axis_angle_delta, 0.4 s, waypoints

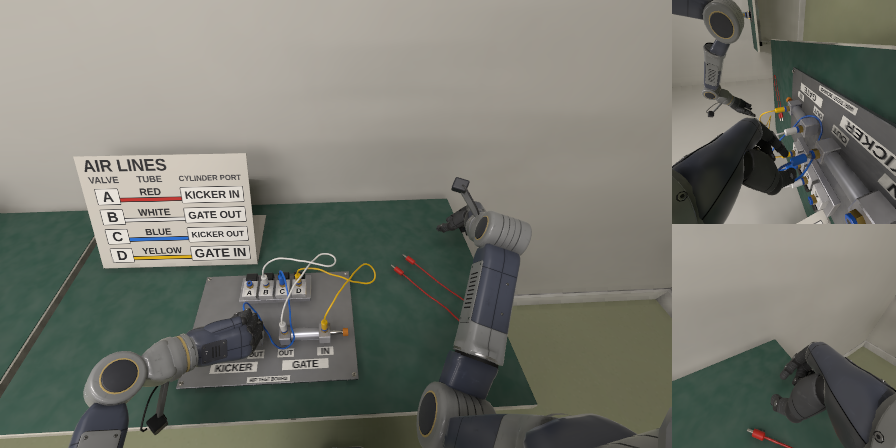R 601 -299 151, 44 37 -82, 64 -76 0, 14, tips 15 26 124, 15 67 126, 6 44 74, -10 40 66, -21 39 59. L 388 164 101, 79 -10 -61, 12 99 -1, 9, tips 15 -30 125, 15 -64 126, 6 -44 74, -10 -40 66, -22 -39 59. Base. Camera 112 -4 695, 68 -3 -74, -5 -100 0

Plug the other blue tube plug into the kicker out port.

right position: 0.0 0.0 0.0; gripper: 1.4; thumb: 0.0 0.0 0.0; index: 0.0 0.0 0.0; middle: 0.0 -0.1 -0.1; little: 0.0 0.0 0.0
left position: 0.1 -0.1 0.2; rotation: 0.97 0.26 0.00 0.5; gripper: 0.3; thumb: 0.0 -0.6 0.0; index: 0.1 0.7 0.0; middle: 0.0 0.0 0.0; ring: 0.0 0.0 -0.1; little: 0.0 0.0 0.0
